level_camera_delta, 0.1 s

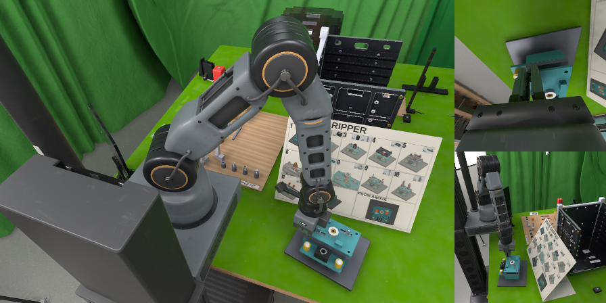R 168 741 420, 0 100 0, 58 0 82, 8. Base. Camera 851, -5 71 70, 100 7 0

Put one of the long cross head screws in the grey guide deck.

R500502500500500500492 B500500500
